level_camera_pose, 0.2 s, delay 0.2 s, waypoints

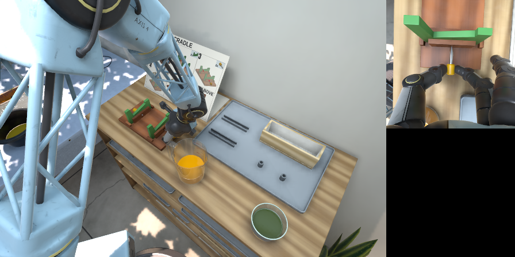R -109 714 548, -32 91 26, 63 0 77, 12, tips 0 -19 175, 30 95 176, 0 17 178, -30 95 176. Base. Camera 756, -3 78 63, 100 4 0
R473679387468591526563500577012t500500500i500500500m500500500r500500500 B500500500

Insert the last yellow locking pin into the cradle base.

R472678388468591526563500577001t500517493m500472486 B500500499
